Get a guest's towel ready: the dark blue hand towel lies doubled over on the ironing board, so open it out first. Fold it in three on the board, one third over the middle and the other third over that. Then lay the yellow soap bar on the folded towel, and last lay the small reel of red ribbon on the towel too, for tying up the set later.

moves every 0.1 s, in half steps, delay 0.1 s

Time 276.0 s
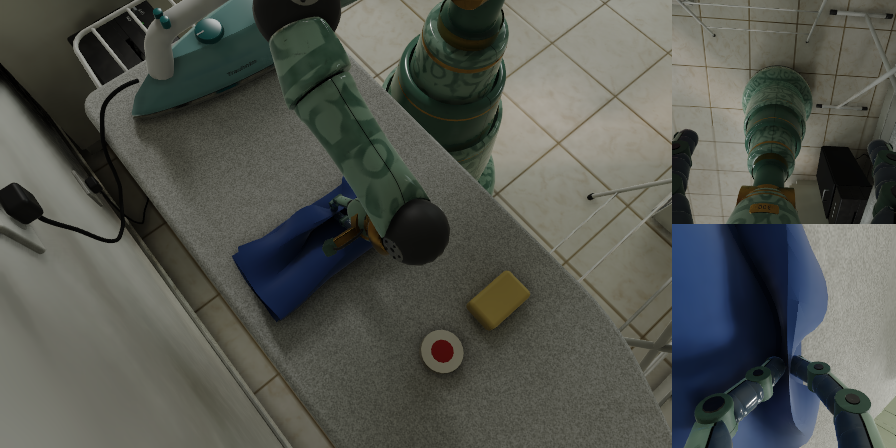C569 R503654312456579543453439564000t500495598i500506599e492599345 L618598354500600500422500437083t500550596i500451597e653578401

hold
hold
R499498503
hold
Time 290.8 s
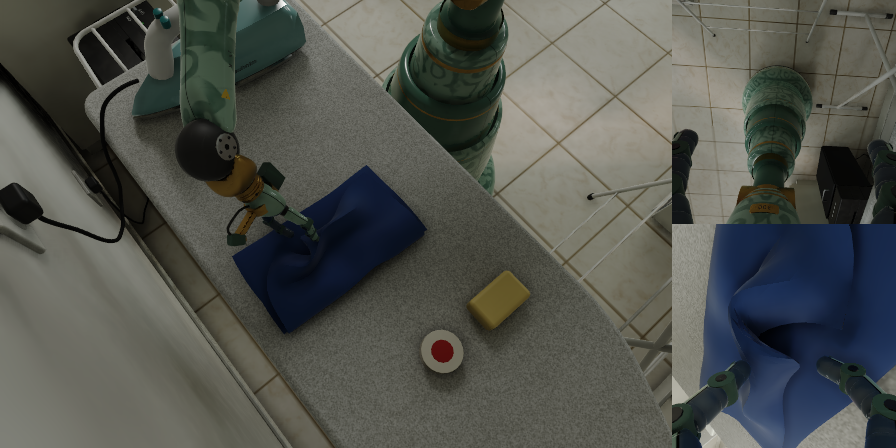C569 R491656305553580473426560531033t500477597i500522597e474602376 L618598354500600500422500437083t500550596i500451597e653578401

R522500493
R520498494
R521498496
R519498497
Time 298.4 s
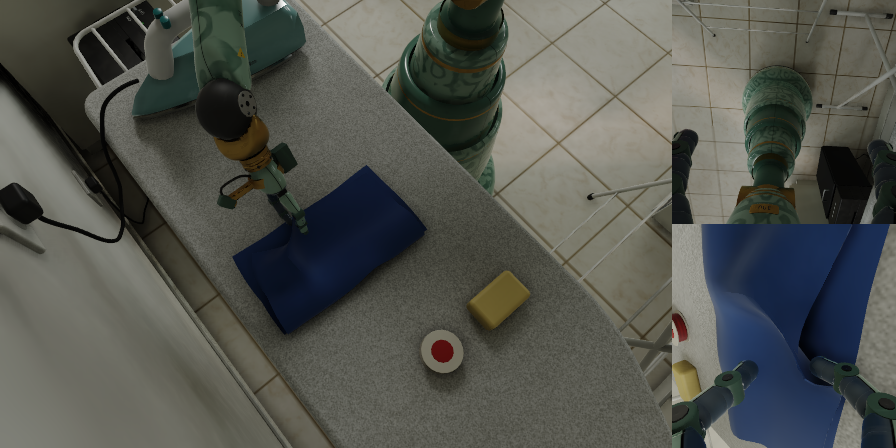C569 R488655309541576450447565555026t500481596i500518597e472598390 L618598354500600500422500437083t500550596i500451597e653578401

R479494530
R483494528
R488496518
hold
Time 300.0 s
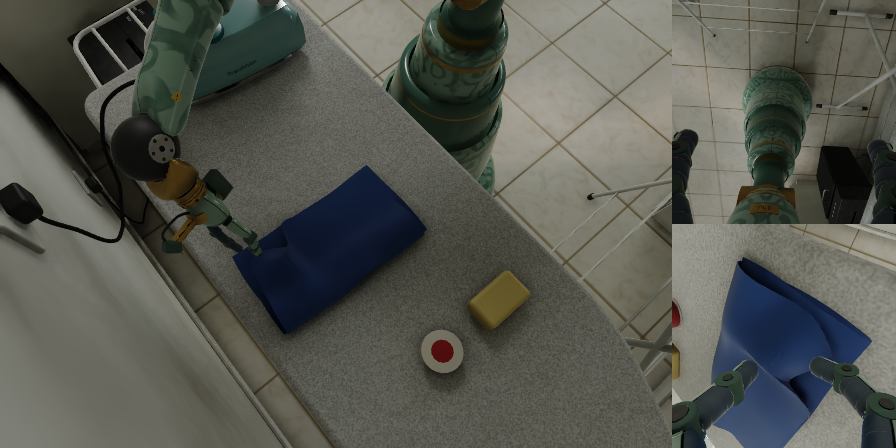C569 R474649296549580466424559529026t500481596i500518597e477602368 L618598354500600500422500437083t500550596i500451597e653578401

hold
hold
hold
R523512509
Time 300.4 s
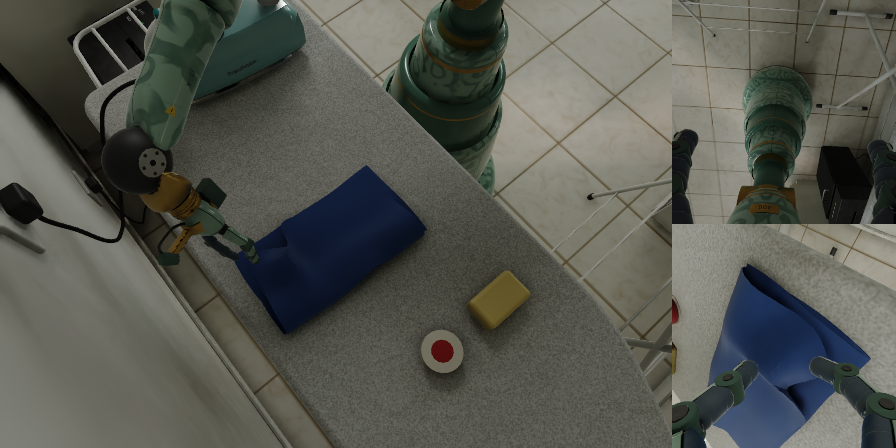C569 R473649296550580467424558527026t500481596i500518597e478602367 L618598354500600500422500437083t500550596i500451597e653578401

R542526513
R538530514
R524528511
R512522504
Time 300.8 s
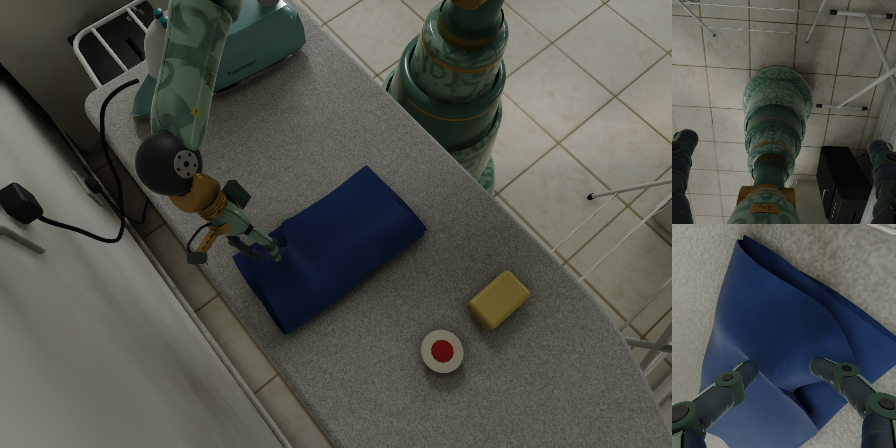C569 R480656298549580467424558527026t500481596i500518597e476603370 L618598354500600500422500437083t500550596i500451597e653578401

R504514502
hold
R499502503
R497500502
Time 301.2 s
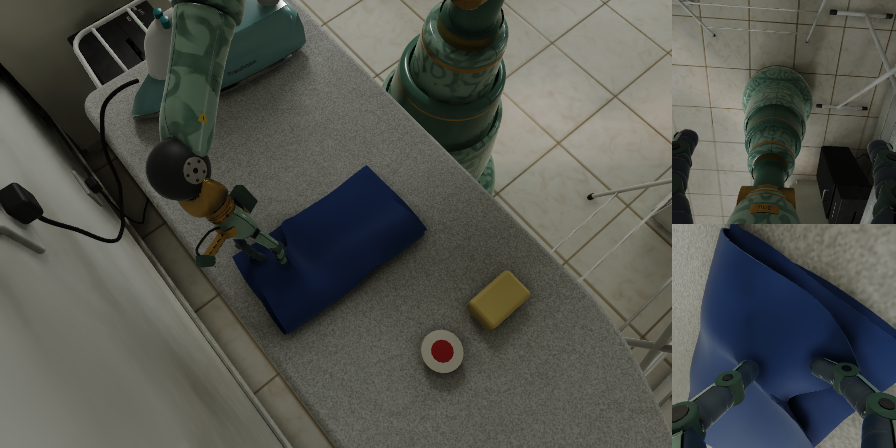C569 R481658297549580467424558527026t500481596i500518597e477603370 L618598354500600500422500437083t500550596i500451597e653578401

R493498500
R487496499
R484496498
R486498497
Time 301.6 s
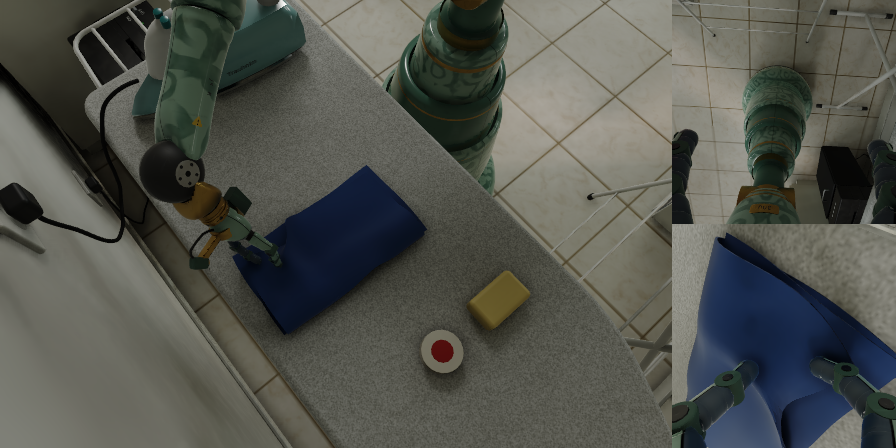C569 R478658297549580467424558527026t500481596i500518597e477604368 L618598354500600500422500437083t500550596i500451597e653578401

R489496498
R493488500
R497480502
R501462504
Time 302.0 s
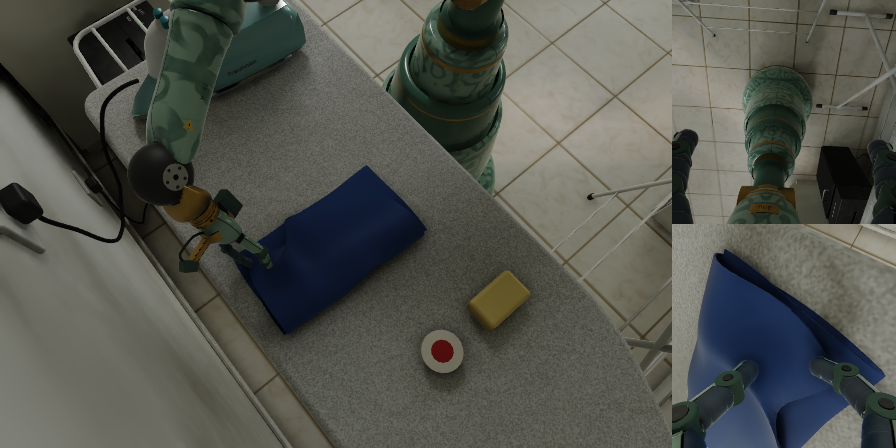C569 R476656296549580467424558527026t500481596i500518597e478603367 L618598354500600500422500437083t500550596i500451597e653578401

R502452503e496492512
R501466504
hold
hold
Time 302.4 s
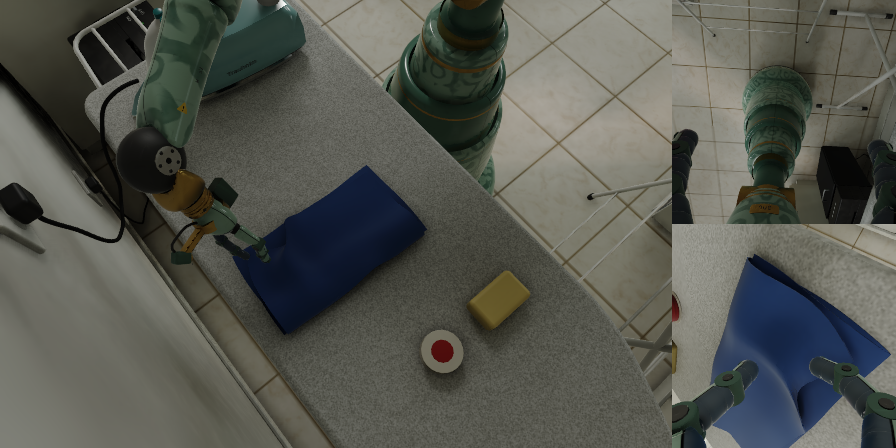C569 R476650296549580467424558527026t500481596i500518597e477602369 L618598354500600500422500437083t500550596i500451597e653578401

R501498502
R504494502501502502500t500494500i500506500
R525482502503510508500t500482500i500518500
R550468503507518514500t500480500i500520500
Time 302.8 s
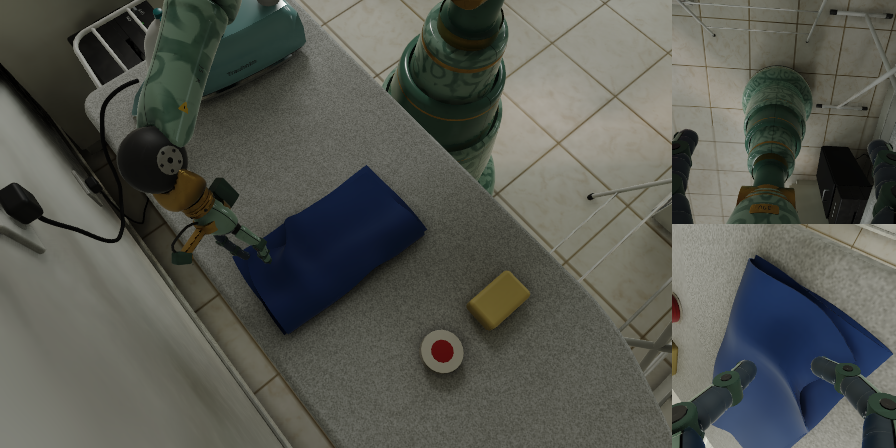C569 R479648296546582466423556531037t500475597i500523597e476601370 L618598353500600500422500437083t500550596i500451597e653578401

R567460504509522518500
R577462500509524521500
R587472498509524521500
R597480494512522518500e512474468
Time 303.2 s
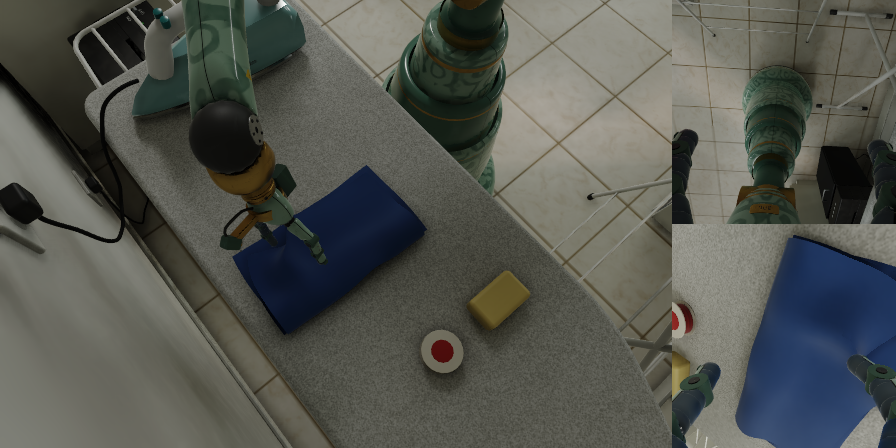C569 R495641296527590466422542547067t500461596i500538597e475591372 L618598354500600500422500437083t500550596i500451597e653578401

R602488491514520517500i500501500e519492449
R603492490514520517500
R603494490512520518500
R603496490512520518500
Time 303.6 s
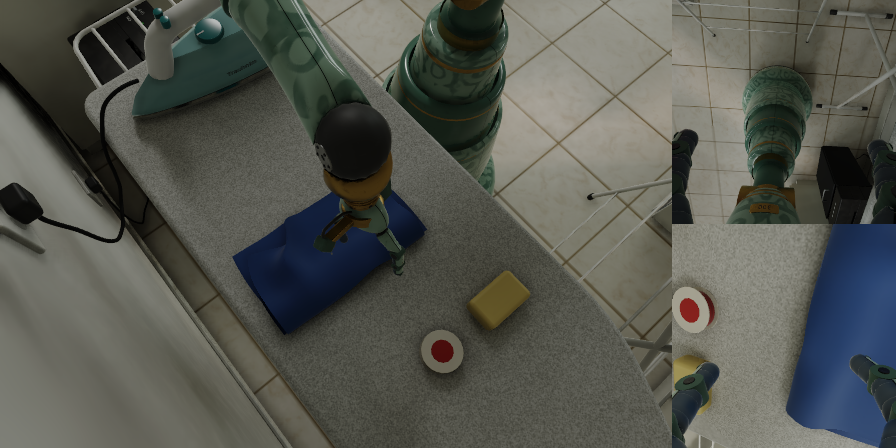C569 R517640293509596472425525561068t500461596i500539597e481591360 L618598354500600500422500437083t500550596i500451597e653578401

R603496490514520517500
R602498491514518517500
R598506489511516517500
R591514486510512512500
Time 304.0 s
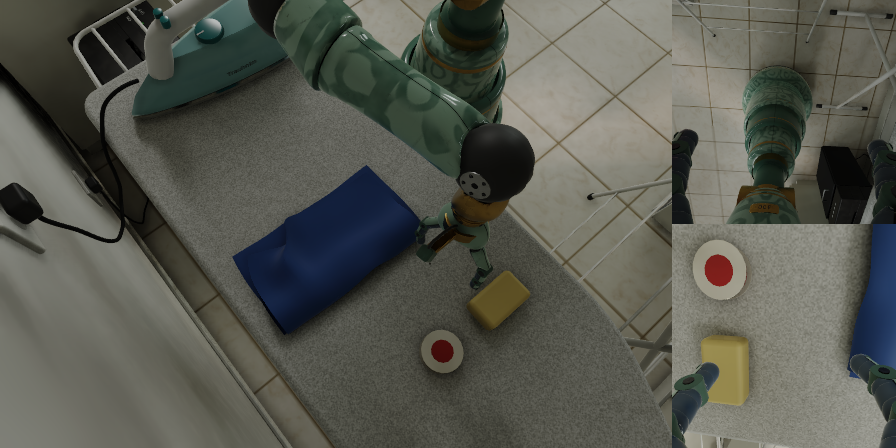C569 R539640291493598481432509573068t500461596i500539597e495598342 L618598354500600500422500437083t500550596i500451597e653578401

R578520485508508509500
R562526486507504507500e566520459
R547524488506502506500e556510468
R535516491504502502500e542512480
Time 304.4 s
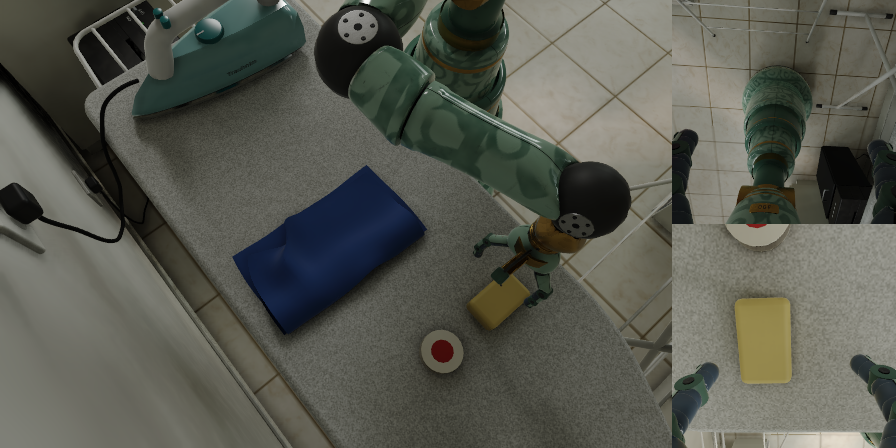C569 R553646287487598488435501576068t500461596i500539597e509603333 L618598354500600500422500437083t500550596i500451597e653578401

R519508497501502502500e526508488
Re511502495
R501498504
hold
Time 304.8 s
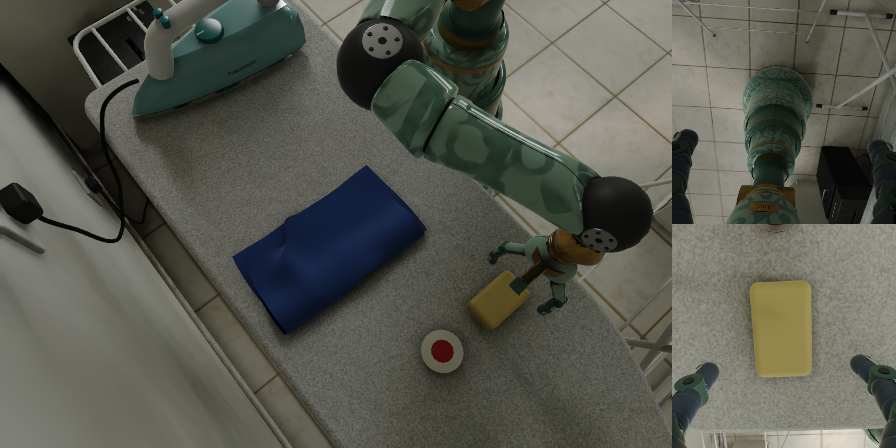C569 R556647286486598488436500576068t500461596i500539597e512603331 L618598354500600500422500437083t500550596i500451597e653578401

R499502503
R497520499
R494538499
R494544499
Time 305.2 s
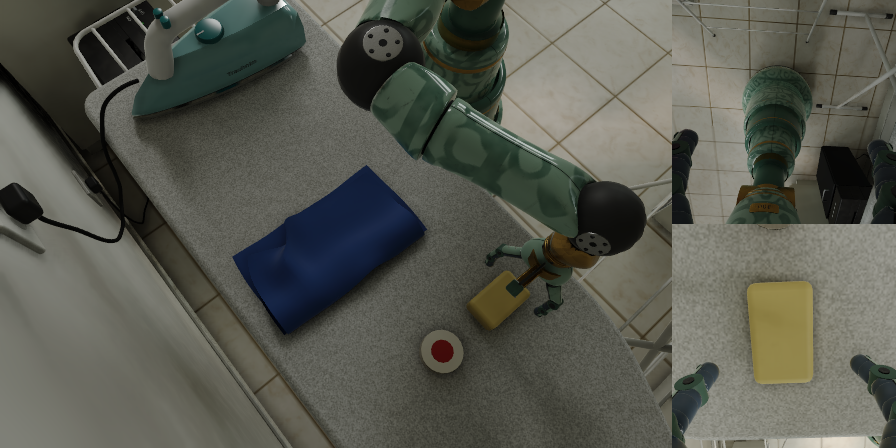C569 R555652286486598488436500576068t500461596i500539597e512605332 L618598354500600500422500437083t500550596i500451597e653578401

R494542499
R494534499
R496526501
R497514502
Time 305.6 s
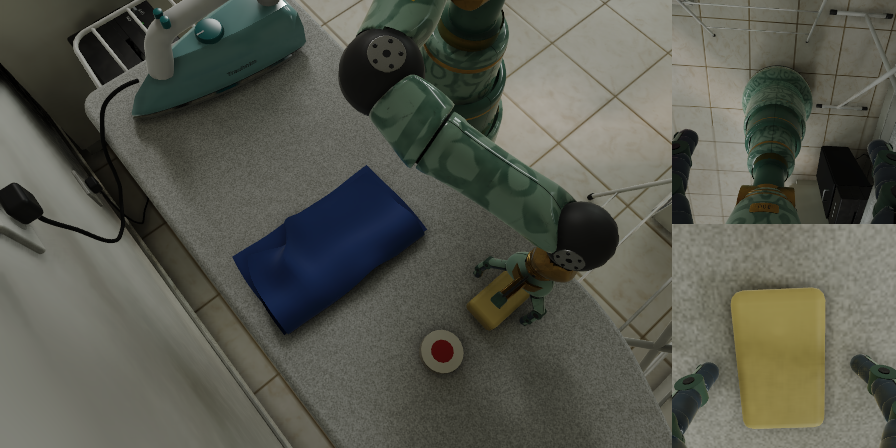C569 R554660285486598488436500576068t500461596i500539597e513607332 L618598354500600500422500437083t500550596i500451597e653578401

hold
hold
hold
hold
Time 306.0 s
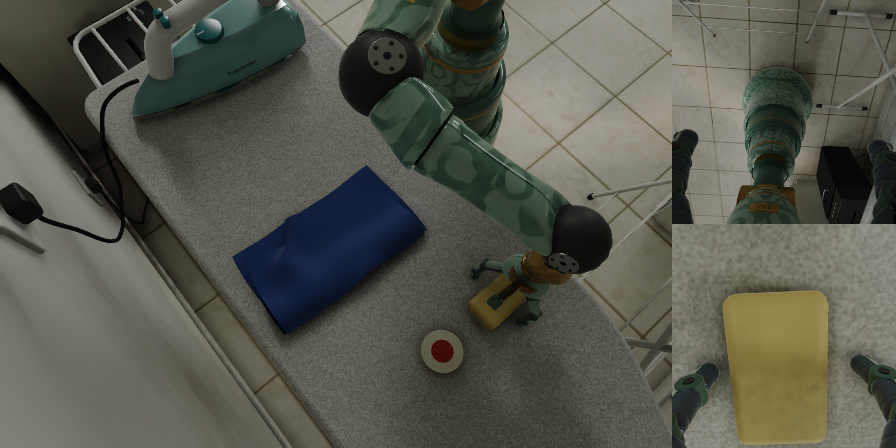C569 R554661285486598488435500576068t500461596i500539597e513608332 L618598354500600500422500437083t500550596i500451597e653578401

hold
R502496503
hold
hold
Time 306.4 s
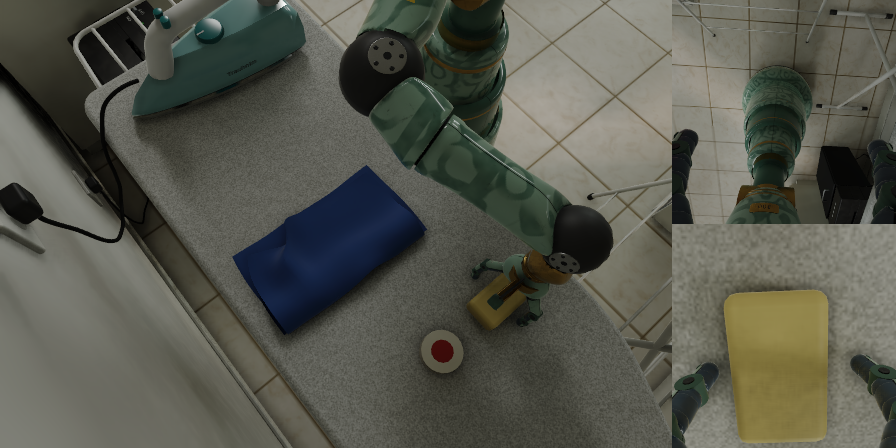C569 R554660285486598488436500576068t500461596i500539597e513608332 L618598354500600500422500437083t500550596i500451597e653578401

hold
Rt500505500i500495500
hold
hold
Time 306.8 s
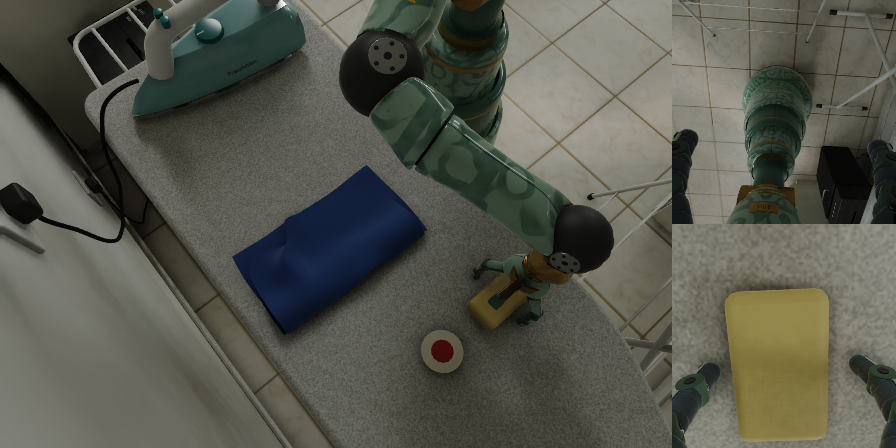C569 R554660285486598488435500576061t500464596i500536597e513608332 L618598354500600500422500437083t500550596i500451597e653578401

Rt500502500i500495500
Ri500495500
Rt500497500i500495500
Ri500495500
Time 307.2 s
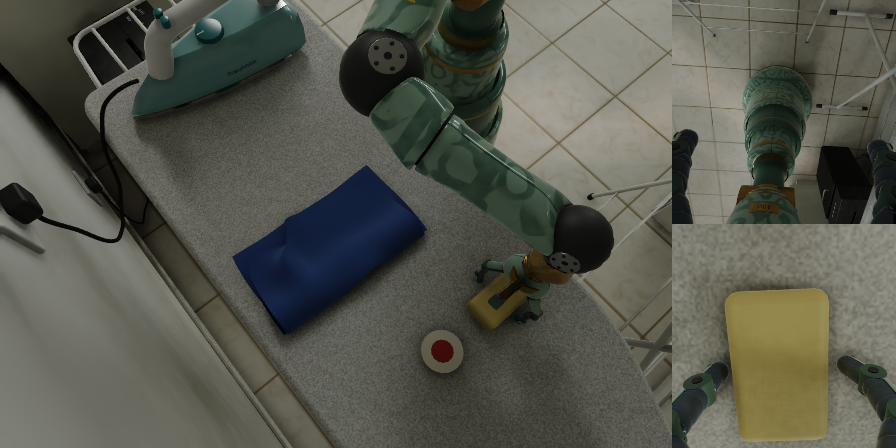C569 R554660285486598488435500576055t500465596i500531597e513608332 L618598354500600500422500437083t500550596i500451597e653578401

Ri500495500
Ri500495500
Rt500499500i500495500
Ri500495500
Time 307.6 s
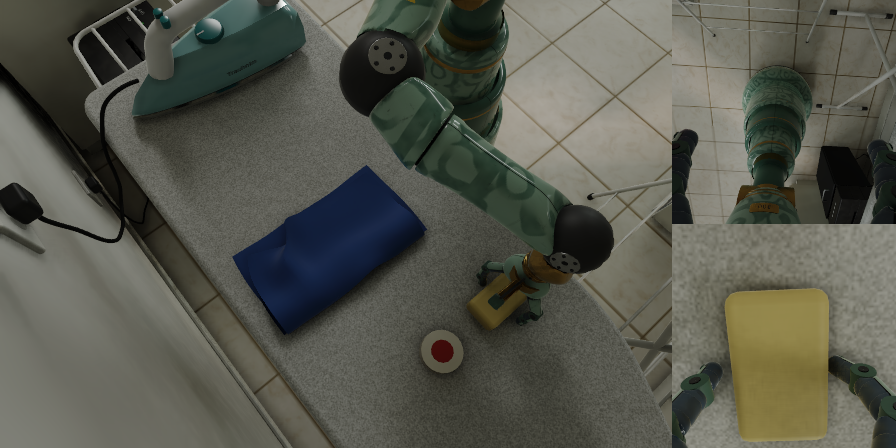C569 R554660285486598488435500576052t500462596i500526597e513608332 L618598354500600500422500437083t500550596i500451597e653578401

Ri500495500
Rt500505500i500498500
Rt500510500i500492498
Rt500515499i500485496
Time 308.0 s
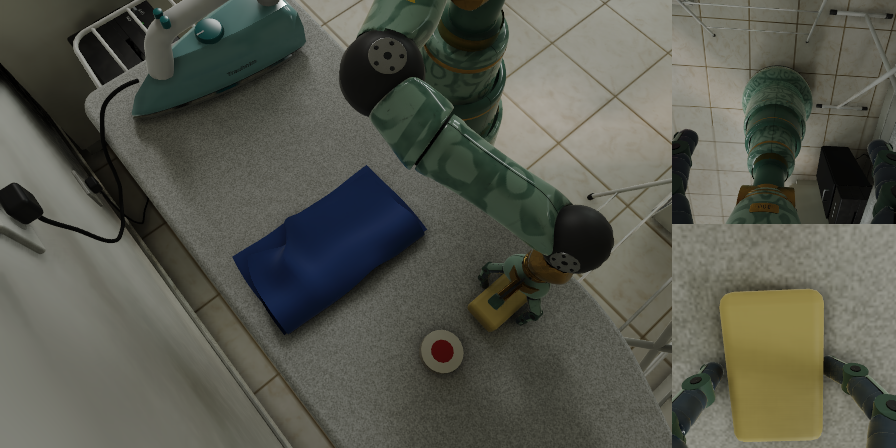C569 R554660285486598488436500576045t500466596i500522597e513608332 L618598354500600500422500437083t500550596i500451597e653578401

Rt500516498i500480493
Ri500482494
Rt500517498i500479493
hold
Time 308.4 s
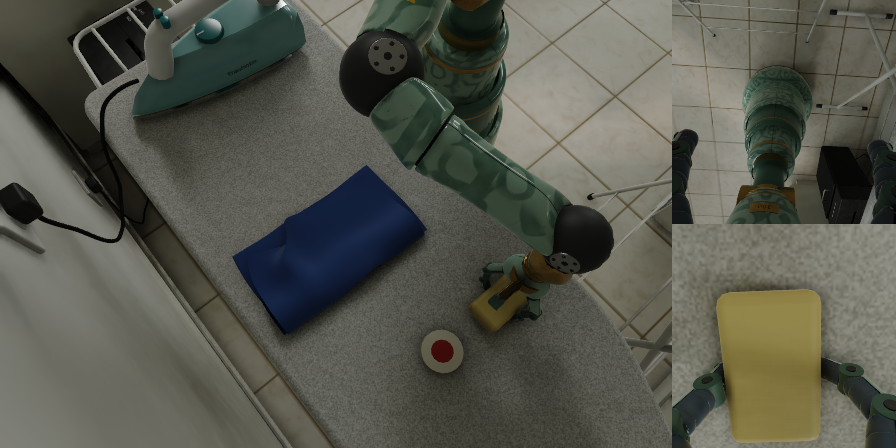C569 R554660285486598488435500576039t500470596i500520596e513608332 L618598354500600500422500437083t500550596i500451597e653578401

hold
R494468506501502497500i500478492
R486438512
R469428525
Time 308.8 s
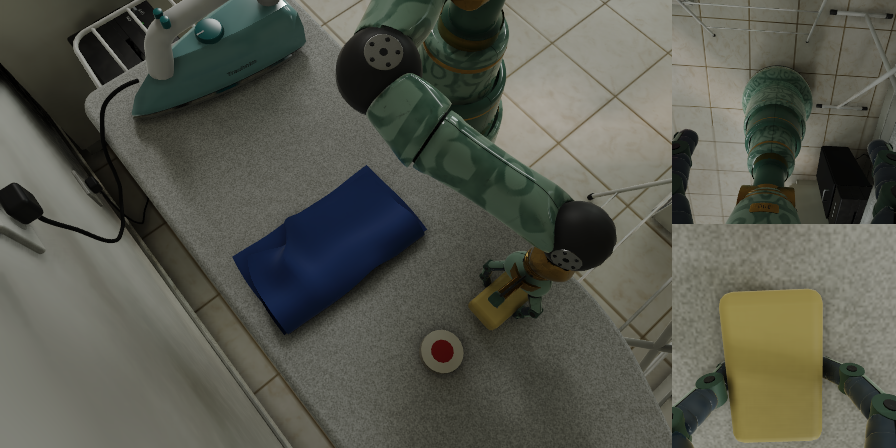C569 R553654286487599489436500577039t500471596i500520596e510605332 L618598354500600500422500437083t500550596i500451597e653578401

R450434537
R431456548500502500500
R418480554
R413492557500502500500
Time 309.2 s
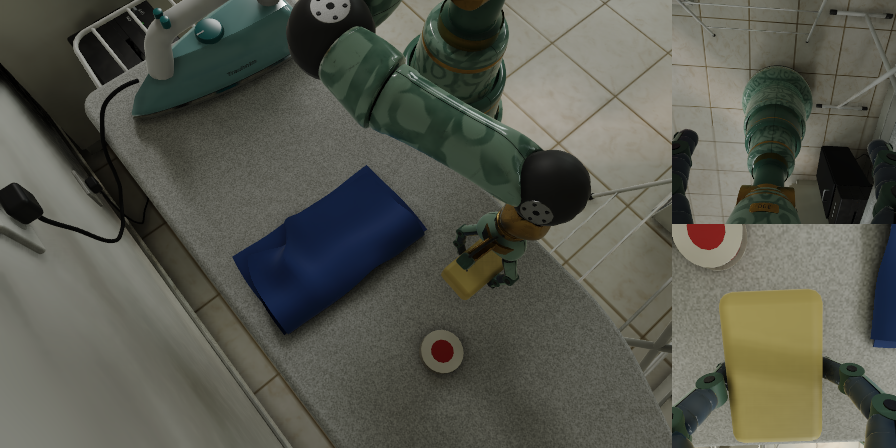C569 R538645295487599489437501578039t500471596i500520596e496599342 L618598354500600500422500437083t500550596i500451597e653578401

R414494559
R416494558
R417498556500502500500
R426514551
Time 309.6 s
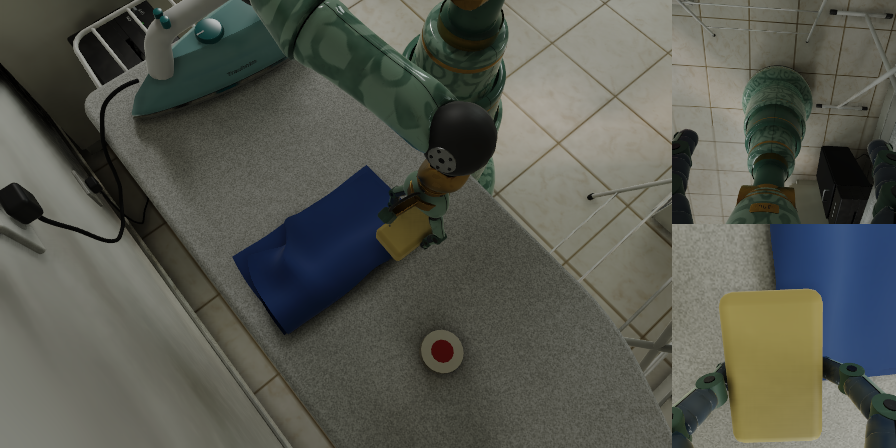C569 R519644307487599489438501578039t500471596i500520596e482590357 L618598354500600500422500437083t500550596i500451597e653578401

R439532542e475484550
R464546526
R485552514
R496544508
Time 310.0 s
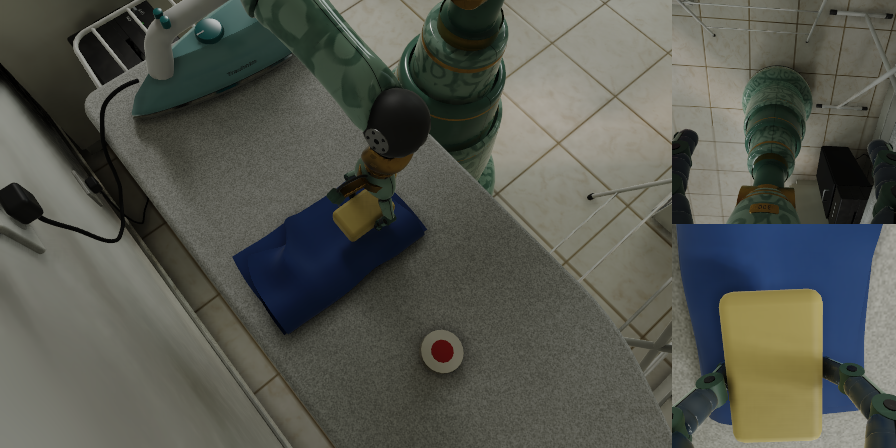C569 R510654312487599489438501578039t500471596i500520596e479588364 L618598354500600500422500437083t500550596i500451597e653578401

R499532506
R501516504
hold
hold
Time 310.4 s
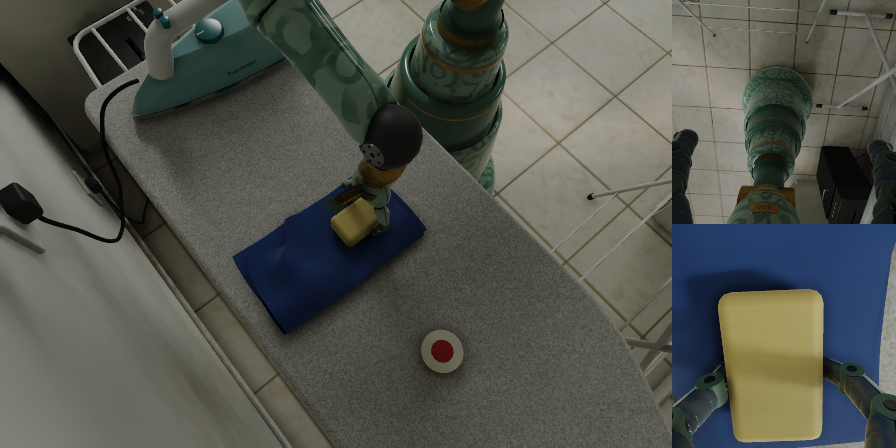C569 R510659313487599489438501578039t500471596i500520596e480589362 L618598354500600500422500437083t500550596i500451597e653578401

hold
hold
Rt500508499i500488497
Rt500499500i500499500
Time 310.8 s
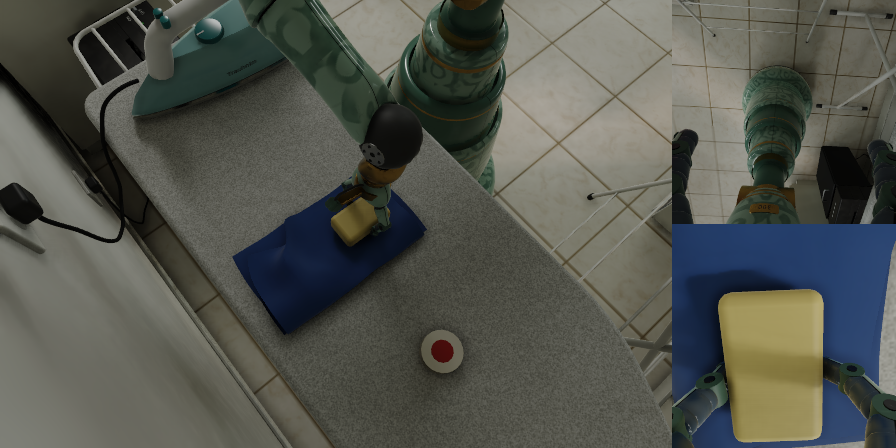C569 R510659313487599489438501578039t500471596i500521596e480589362 L618598354500600500422500437083t500550596i500451597e653578401

Rt500498500i500502500
Rt500496500i500504500
Rt500492500i500512500
Rt500494500i500513500
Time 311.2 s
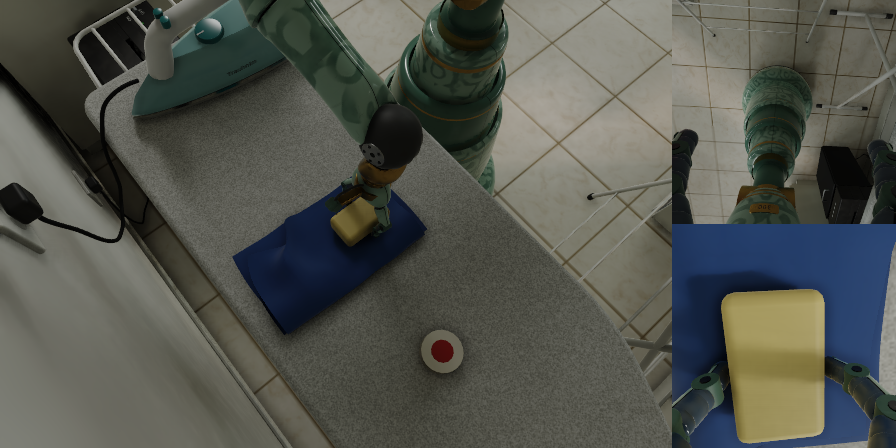C569 R510659313487599489438501578048t500466596i500526597e480589362 L618598354500600500422500437083t500550596i500451597e653578401

Rt500499500i500509500
Rt500502500i500503500
hold
hold
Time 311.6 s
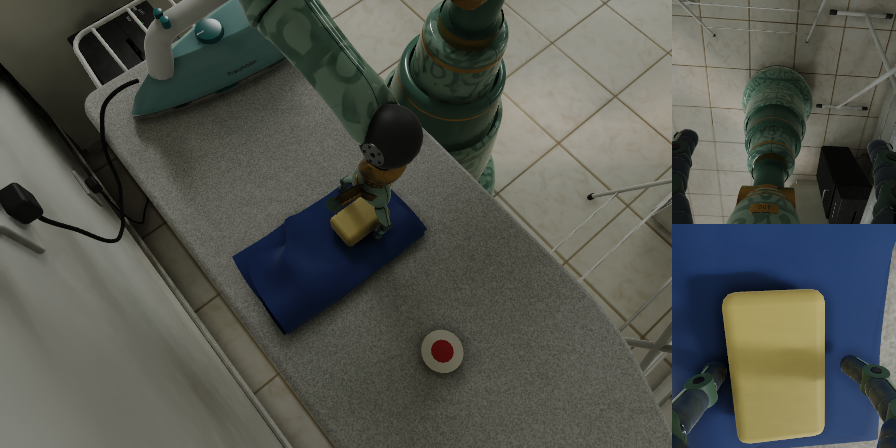C569 R510659313487599489438501578058t500465596i500534597e480589362 L618598354500600500422500437083t500550596i500451597e653578401

hold
R503468505t500495500i500506500
R508438504t500492500i500509500
R519428485499500503500
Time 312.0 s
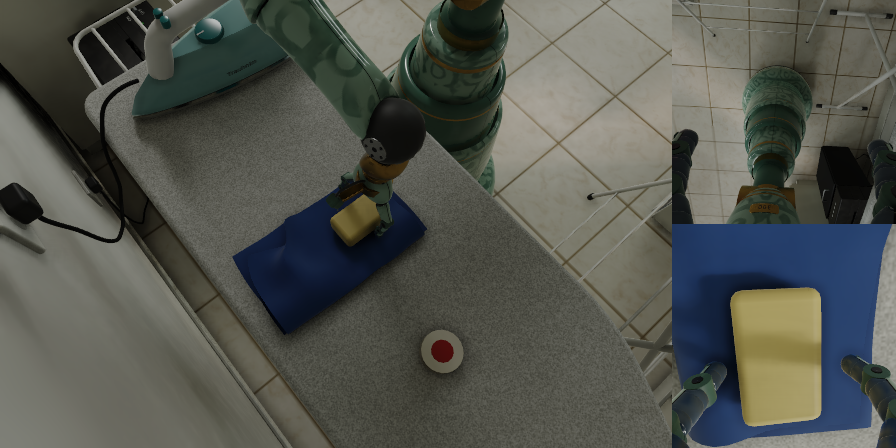C569 R511652313487599489438501578066t500461597i500538597e479588364 L618598354500600500422500437083t500550596i500451597e653578401

R532432462
R542458437498500504500i500501500
R546484420496500505500
R548494413496500505500
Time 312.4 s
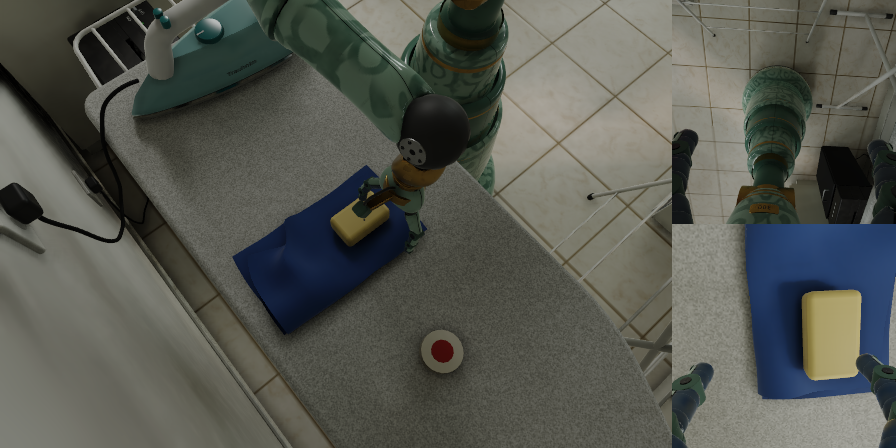C569 R519643300484598488438500578074t500457596i500542597e485592353 L618598353500600500422500437083t500550596i500451597e653578401

R549496415496498505500
R549500418496498505500
R547506422496500505500
R540514433e571520448
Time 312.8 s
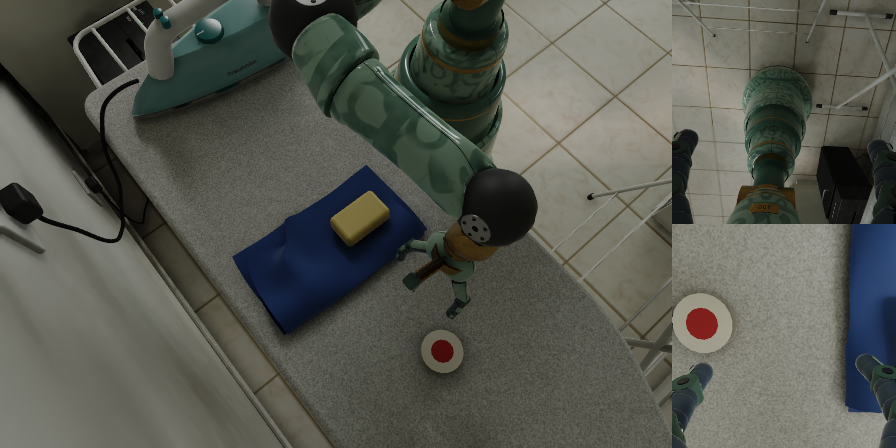C569 R530644281481597485437499578074t500457596i500542597e500601338 L618598354500600500422500437083t500550596i500451597e653578401

R531520446e565516460
R524520460
R519520474
R510510486
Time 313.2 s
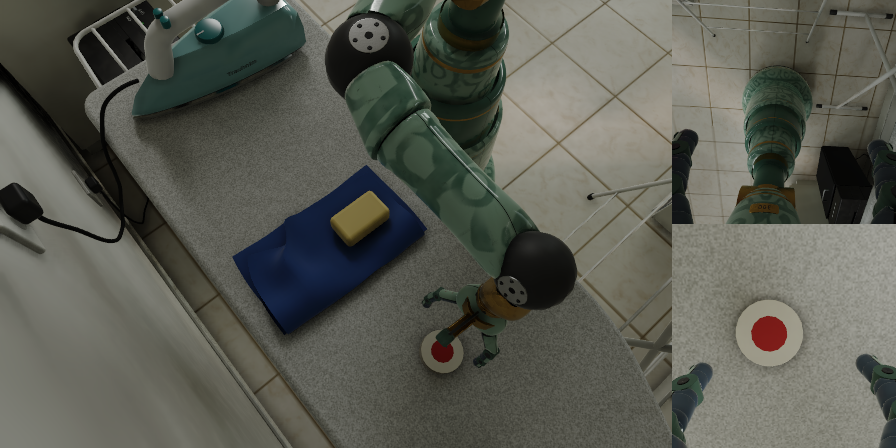C569 R536648271480597485437499578074t500457596i500542597e511604332 L618598354500600500422500437083t500550596i500451597e653578401

hold
hold
hold
R498516501
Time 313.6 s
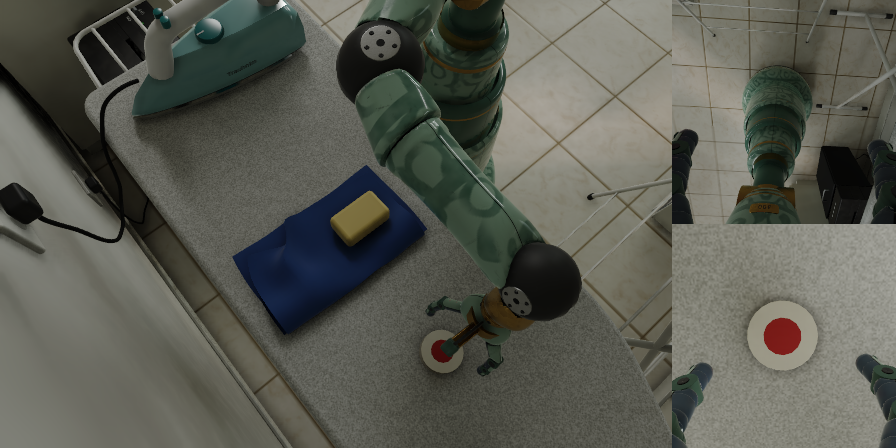C569 R536649270480597485437499578074t500457596i500542597e512604332 L618598354500600500422500437083t500550596i500451597e653578401

R494534499497498499500
R494540499
R494538499
R494532499
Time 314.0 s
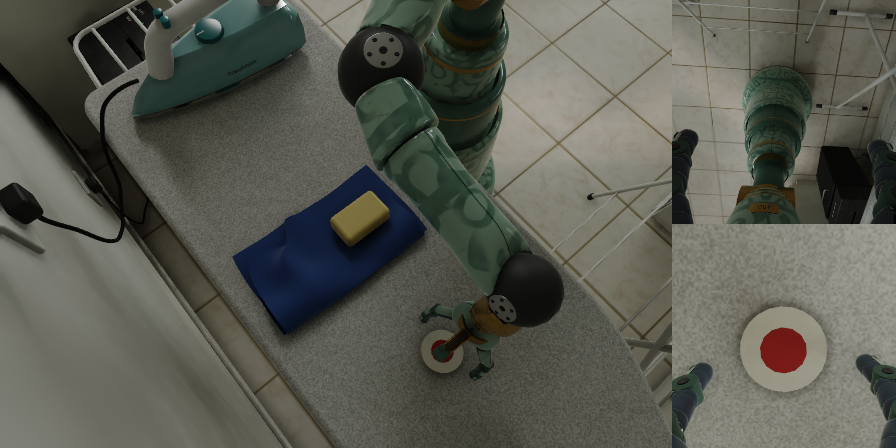C569 R535657269481597484437500577074t500457596i500542597e513607332 L618598354500600500422500437083t500550596i500451597e653578401

R496522501
R498510504
hold
R499498503
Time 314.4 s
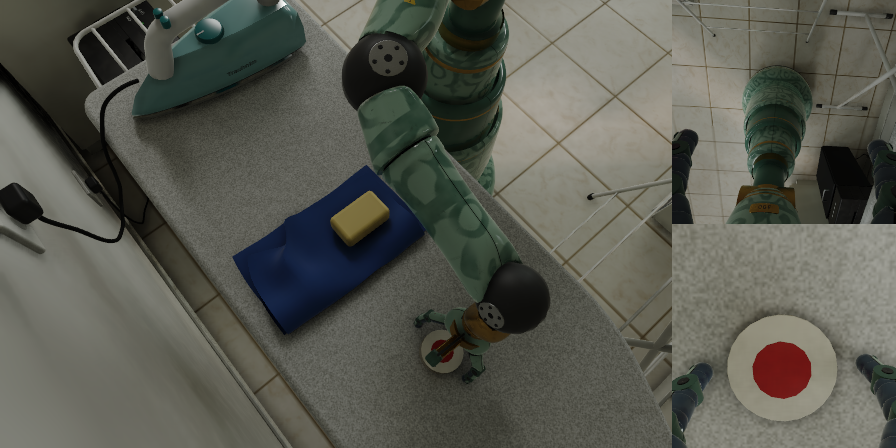C569 R535661269481597484437500577074t500457596i500542597e514608332 L618598354500600500422500437083t500550596i500451597e653578401

hold
hold
Rt500506500i500496500
hold
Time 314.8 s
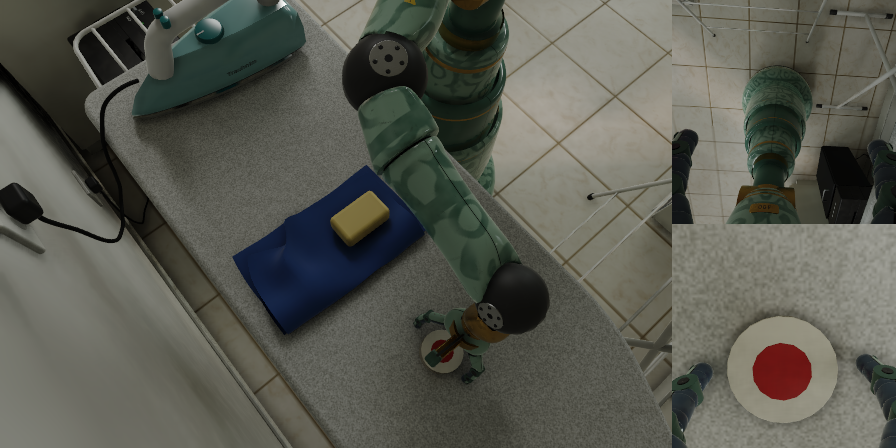C569 R535661269481597484437500577072t500458596i500542597e514608332 L618598354500600500422500437083t500550596i500451597e653578401

Ri500496500
Rt500502500i500496500
Rt500501500i500496500
Rt500501500i500496500
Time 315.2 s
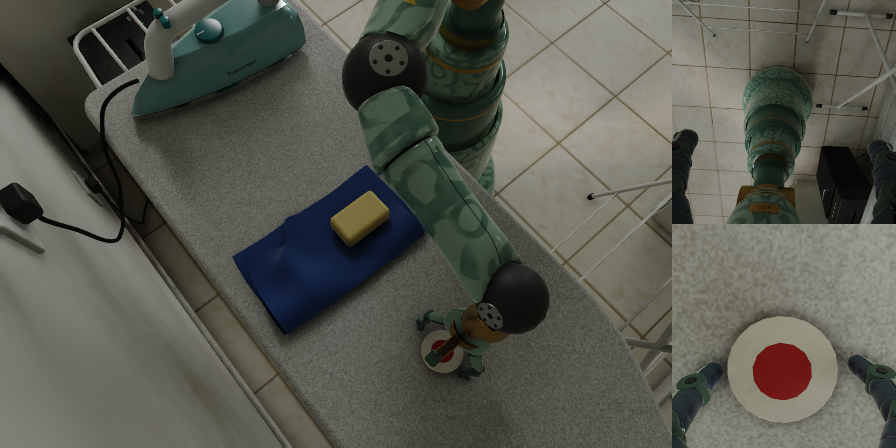C569 R535661269481597484437500577062t500463596i500536597e514608332 L618598354500600500422500437083t500550596i500451597e653578401

Rt500502500i500496500
Rt500503500i500496500
Rt500503500i500495500
Rt500503500i500495500
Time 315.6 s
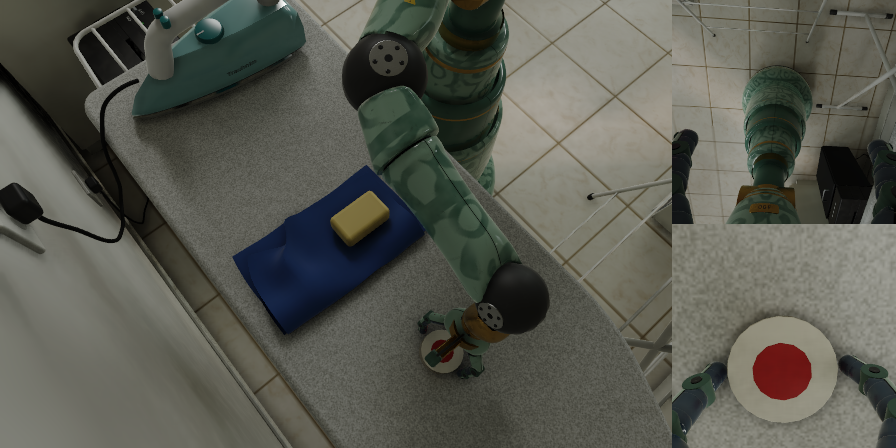C569 R535661269481597484437500577055t500466596i500532597e514608332 L618598354500600500422500437083t500550596i500451597e653578401

Rt500503500i500495500
Ri500495500
Rt500498500i500495500
Rt500497500i500495500
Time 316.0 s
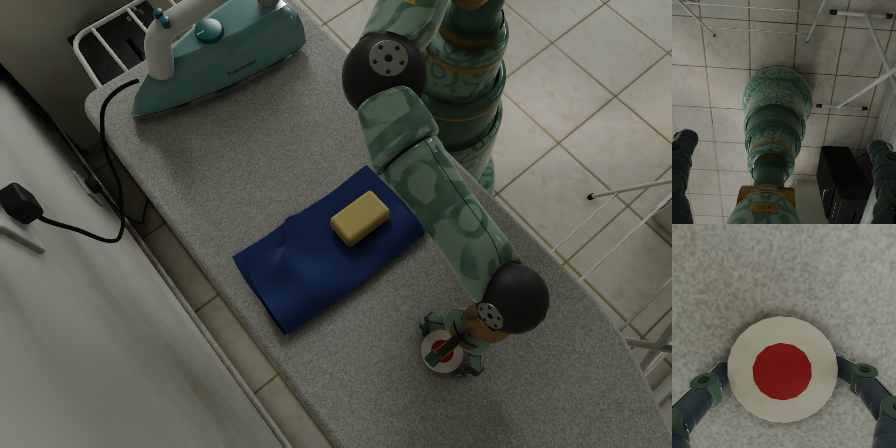C569 R535661269481597484437500577047t500468596i500526597e514608332 L618598354500600500422500437083t500550596i500451597e653578401

Ri500495500
Ri500495500
Ri500495500
Ri500495500
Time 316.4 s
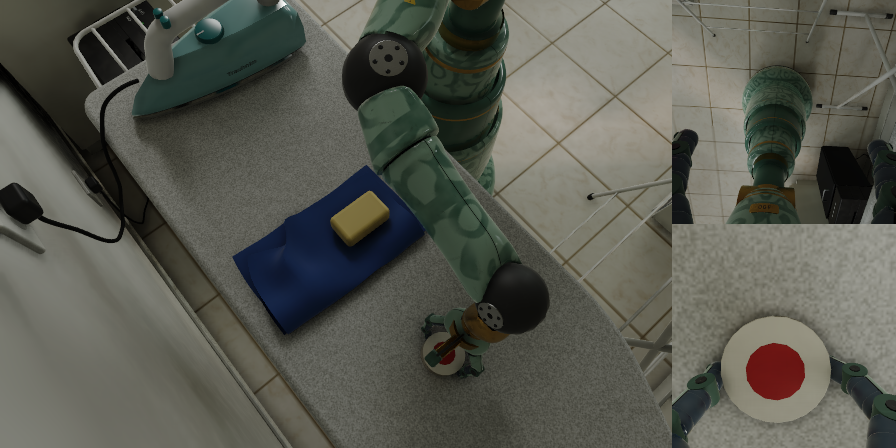C569 R535661269481597484437500577045t500465596i500522597e514608332 L618598354500600500422500437083t500550596i500451597e653578401

Rt500504500i500498499
Rt500510500i500492498
Rt500515499i500486496
Rt500514499i500482494
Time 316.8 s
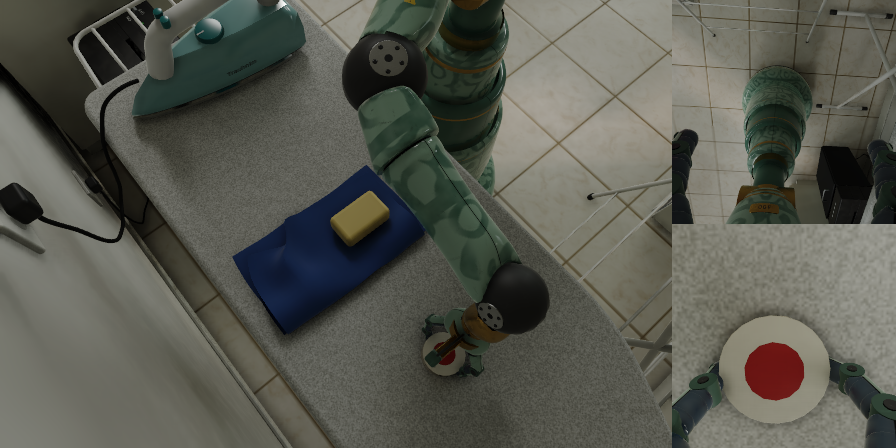C569 R535661269481597484437500577041t500469596i500521597e514608332 L618598354500600500422500437083t500550596i500451597e653578401

Rt500511499i500481494
Rt500511499i500479493
Ri500480494
Ri500482494
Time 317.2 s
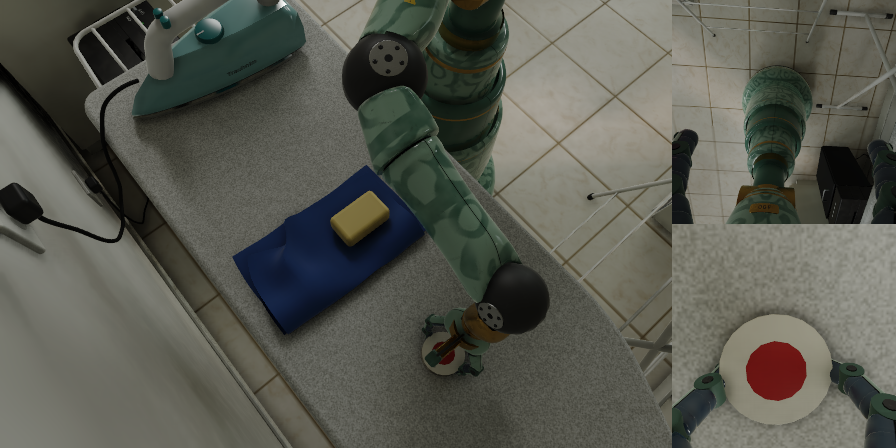C569 R535661269481597484437500577039t500470596i500520597e514608332 L618598354500600500422500437083t500550596i500451597e653578401

hold
R501492504
R497468507
R489442512502500499500
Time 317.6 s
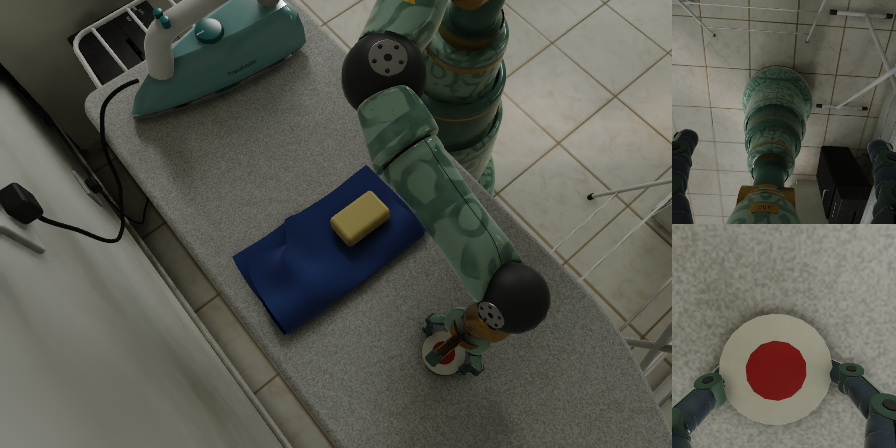C569 R534658269481597484437500577039t500470596i500521597e513607332 L618598354500600500422500437083t500550596i500451597e653578401

R472430526
R453432538
R436454552
R425478561
